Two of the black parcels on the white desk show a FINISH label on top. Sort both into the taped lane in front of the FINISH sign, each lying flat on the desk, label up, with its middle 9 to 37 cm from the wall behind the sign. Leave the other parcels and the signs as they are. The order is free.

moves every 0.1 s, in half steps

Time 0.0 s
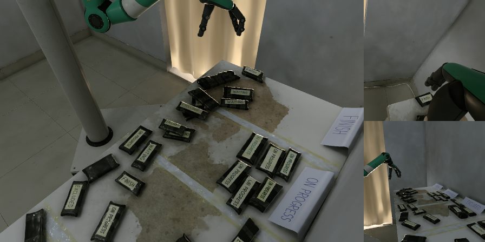C546 R528615482500600500600500507119t521486652i530630654m506630655

hold
R512504494500496500500t500506501i500494501m500494500
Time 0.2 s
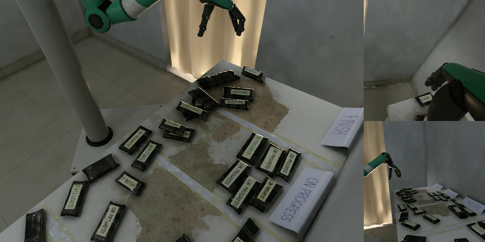C546 R528616482500600500600500508119t521487652i530629654m506630655

R530512484500488500500t500511501i500489501m500488500
R554526471500472500500t500511501i500488501m500488500
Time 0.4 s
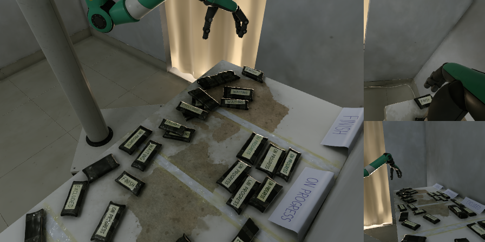C546 R532618480500600500599500515106t522494653i530621655m506622655

R574536461500454500500t500512500i500489500m500488500
R585540455500442500500t500512500i500489500m500488500
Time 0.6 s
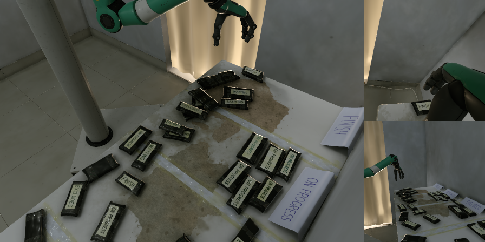C546 R541622475499600499594501534093t522501653i530614655m506615654

R587542453500438500500t500512500i500490500m500488500
R585546453502438498500t500506500i500497500m500494500
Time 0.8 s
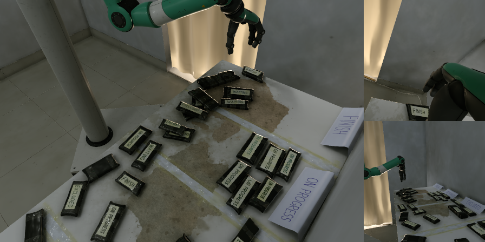C546 R551627470499600499583501556079t521508653i530608655m506607655

R579548455502440498500t500508500i500497500
R568542463500454498500t500503500i500497500m500497500
